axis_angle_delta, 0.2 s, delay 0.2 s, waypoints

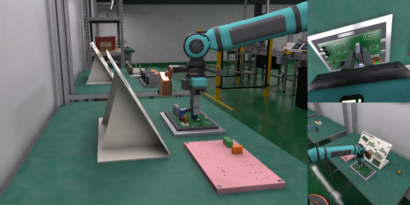R 702 -235 55, 0 0 -100, 11 99 0, 24. Camera 1104 711 321, -25 -94 -22, -96 26 -1

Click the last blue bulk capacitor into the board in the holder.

position: -0.1 -0.1 -0.6; gripper: 0.0
